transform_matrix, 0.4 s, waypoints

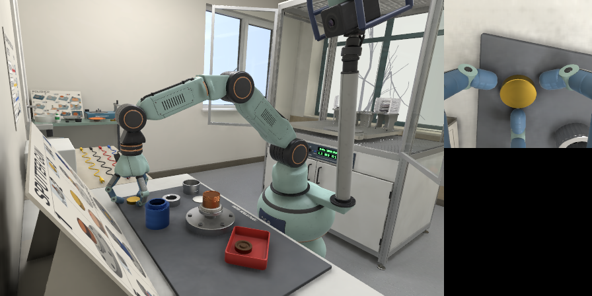R 581 -66 9, 0 0 -100, -94 35 0, 50, tips 0 -32 134, 29 16 133, -29 17 134. Base. Camera 811 653 351, -59 -77 -23, -80 60 5
matrix: -0.348 -0.938 -0.004 0.581 -0.938 0.348 -0.004 -0.066 0.005 0.003 -1.000 0.009; gripper: 0.050; thumb: 0.000 -0.032 0.134; index: 0.029 0.016 0.133; middle: -0.029 0.017 0.134
base: 0.000 0.000 0.000

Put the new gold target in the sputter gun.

matrix: -0.348 -0.938 -0.005 0.581 -0.938 0.348 -0.004 -0.066 0.006 0.004 -1.000 0.009; gripper: 0.019; thumb: 0.000 -0.021 0.131; index: 0.018 0.011 0.131; middle: -0.017 0.010 0.131
